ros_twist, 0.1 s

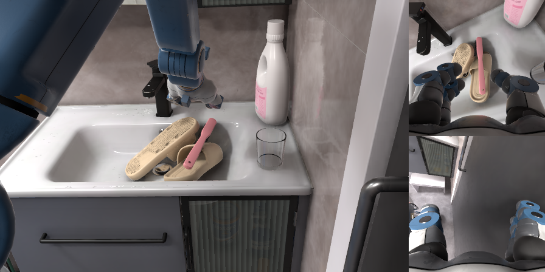R 359 -36 1164, 39 72 -58, 91 -20 37, 115, tips 0 -72 116, 15 70 117, -15 70 117. L 189 762 1015, 4 72 -69, 95 -25 -21, 42, tips 0 33 116, 15 -32 117, -15 -32 117. Camera 252 -13 1360, -5 86 -50, 100 4 -4

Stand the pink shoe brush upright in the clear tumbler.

right_twist: {linear: {x: 0.000, y: 0.000, z: 0.000}, angular: {x: 0.00, y: 0.00, z: 0.00}}
right_gripper: {position: 0.115}
right_thumb: {thumb_x: 0.000, thumb_y: 0.000, thumb_z: 0.000}
right_index: {index_x: 0.000, index_y: 0.000, index_z: 0.000}
right_middle: {middle_x: 0.000, middle_y: 0.000, middle_z: 0.000}
left_twist: {linear: {x: 0.000, y: 0.000, z: 0.000}, angular: {x: 0.00, y: 0.00, z: 0.00}}
left_gripper: {position: 0.042}
left_thumb: {thumb_x: 0.000, thumb_y: 0.000, thumb_z: 0.000}
left_index: {index_x: 0.000, index_y: 0.000, index_z: 0.000}
left_middle: {middle_x: 0.000, middle_y: 0.000, middle_z: 0.000}
